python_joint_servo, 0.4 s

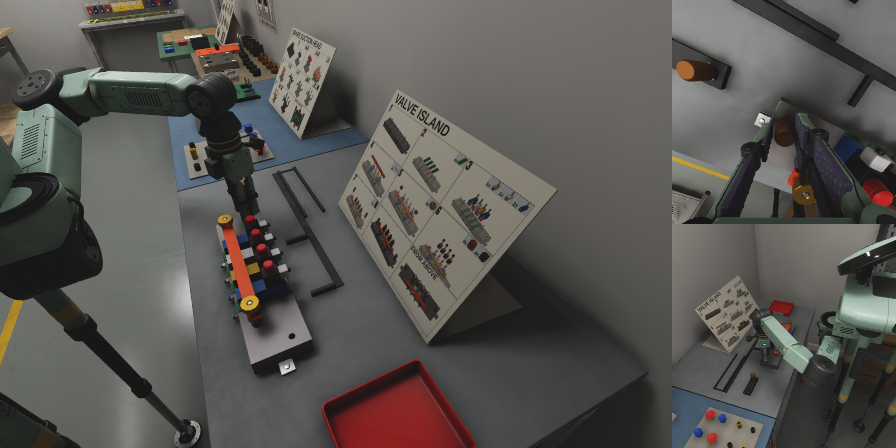R joints -94 109 72 132 64 90 -66, 532 127 71, 0 0 -100, 43 -90 0, 28. Torso joints 616. Base. Camera 500 -524 517, 27 72 -64, 91 -40 -6
arm.servo_j([-1.633, 1.898, 1.260, 2.295, 1.126, 1.574, -1.156])
arm.gripper.move(0.028)
torso.move(0.616)
base.move(0.000, 0.000, 0.000)

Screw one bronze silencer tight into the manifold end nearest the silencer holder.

arm.servo_j([-1.631, 1.888, 1.258, 2.296, 1.131, 1.583, -1.365])
arm.gripper.move(0.017)
